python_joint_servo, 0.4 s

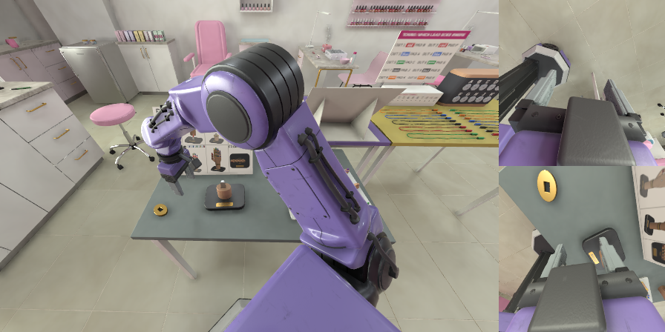R joints 147 -12 8 90 24 -66 -4, 534 -135 134, -1 -1 -100, 52 -85 0, 65. L joints 122 113 80 132 34 148 -122, 298 440 158, 0 0 -100, 99 12 0, 94. Torso joints 630. Head -42 45. Camera 110 -54 589, 53 -47 -71, -67 -74 0
right.servo_j([2.569, -0.205, 0.135, 1.578, 0.422, -1.147, -0.077])
right.gripper.move(0.065)
left.servo_j([2.136, 1.967, 1.388, 2.306, 0.595, 2.587, -2.130])
left.gripper.move(0.094)
torso.move(0.630)
head.move(-0.733, 0.785)

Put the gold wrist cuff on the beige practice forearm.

right.servo_j([2.270, -0.246, 0.263, 1.247, 0.266, -1.177, 0.389])
left.servo_j([2.137, 1.969, 1.387, 2.307, 0.595, 2.587, -2.130])
